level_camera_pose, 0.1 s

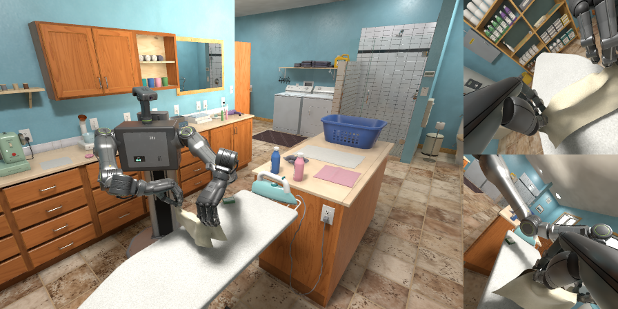R -242 568 901, 49 86 12, 72 -48 51, 0, tips 18 45 149, 26 59 149, 5 58 150, -15 58 145, -33 60 130. L -85 569 767, 10 99 -7, 63 -1 78, 0, tips 19 -49 147, 25 -72 148, 5 -60 150, -15 -61 145, -32 -64 130. Camera 1611, 0 36 93, 100 1 0
R440642475549586512572452551000t500500500i500500500m500500500r500500500l500500500 L479642442510599493563499578000t500500500i500500500m500500500r500500500l500500500

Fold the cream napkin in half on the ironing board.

Rt502521493i498490496m500495498r500501500l500501500 Lt499497499m500504498
